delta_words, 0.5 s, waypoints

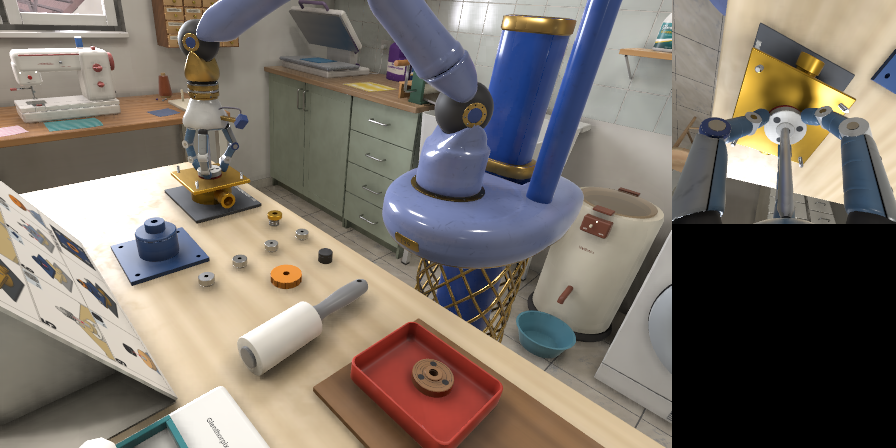R -253 331 831, 0 100 0, -82 0 -57, 43, tips 0 -27 147, 26 16 146, -26 16 146. Base. Camera 410, 3 48 88, 100 -6 0

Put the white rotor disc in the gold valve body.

R right 0 tipaway 0 open 18t500489500i508504500m493504500 B500500500
